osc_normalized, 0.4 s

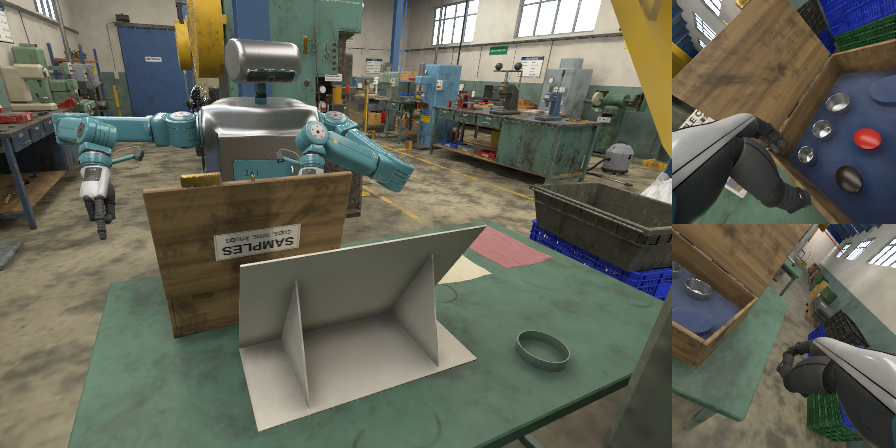R 418 -386 159, 0 0 -100, 100 -2 0, 0, tips 33 78 95, 29 110 121, 6 40 64. L 483 79 156, 0 0 -100, -98 17 0, 69, tips 15 -5 124, 21 -89 126, 4 -89 125. Base. Camera 1305 -43 502, -90 22 -38, 23 97 2

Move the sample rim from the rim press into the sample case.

[0.000, 0.000, 0.000, 0.000, 0.000, 0.000, 1.00, 0.000, 0.000, 0.000, 0.000, 0.000, 0.000, 0.000, 0.000, 0.000, 0.106, 0.522, 0.010, 0.002, 0.003, 0.120, -0.69, 0.000, 0.028, 0.000, 0.000, -0.032, 0.000, 0.000, -0.030, 0.000, 0.000, 0.000, 0.000]
